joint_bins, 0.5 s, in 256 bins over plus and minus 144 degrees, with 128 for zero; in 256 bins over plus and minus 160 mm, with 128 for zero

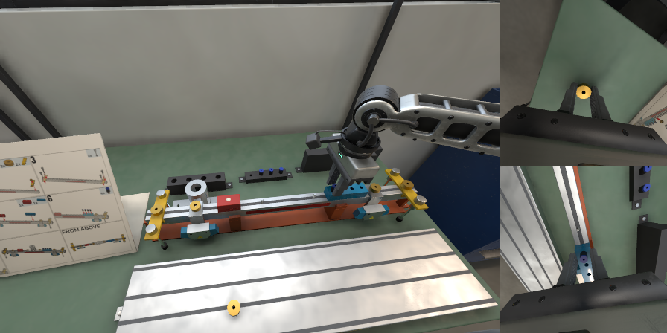R joints 81 62 -88 117 -97 86 -35, 388 -252 134, 1 0 -100, 100 0 1, 25. L joints 98 115 -127 101 -100 62 -86, 188 564 13, 0 0 -100, 97 25 0, 25. Torso joints 452. Base. Head -7 46. Camera 120 -10 506, 69 -8 -72, -12 -99 0

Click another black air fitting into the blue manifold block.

130 124 129 128 130 131 131 58 128 128 128 128 128 128 128 1 129 128 128 128 128 128
